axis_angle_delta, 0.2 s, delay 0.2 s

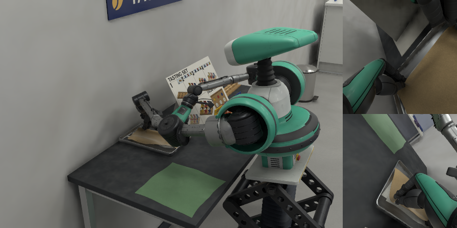R 472 -86 850, 20 6 -98, 2 100 6, 0, tips 11 41 126, 22 48 125, 3 51 126, -10 43 56, -22 42 51. L 656 -88 848, 34 5 -94, 3 100 7, 0, tips 17 -45 124, 26 -52 126, 6 -43 123, -10 -43 56, -22 -41 51. Base. Camera -283 1263 1676, 46 -78 -42, -87 -49 -3

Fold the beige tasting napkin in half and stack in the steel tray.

right position: 0.3 0.1 0.2; rotation: 0.88 -0.45 0.18 0.1; thumb: 0.5 0.6 -0.3; index: 0.2 0.4 0.0; middle: 0.4 0.1 -0.3; ring: 0.0 -0.2 0.6; little: 0.1 -0.1 0.3
left position: 0.4 0.0 0.2; thumb: -0.1 0.5 -0.1; index: -0.1 -0.4 0.0; middle: 0.1 -1.1 0.1; ring: 0.0 0.2 0.5; little: 0.1 0.2 0.3
base: 0.0 0.0 0.0
